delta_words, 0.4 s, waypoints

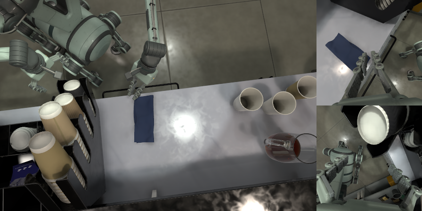R -392 894 246, 0 100 0, -61 0 -79, 116. L -101 968 194, -37 81 -45, -76 2 65, 13. Camera 1786, 0 99 15, 100 0 0

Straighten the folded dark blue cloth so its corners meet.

R right 0 L right 3 up 36 away 18 tipnear 2 ccw 15 tipright 2
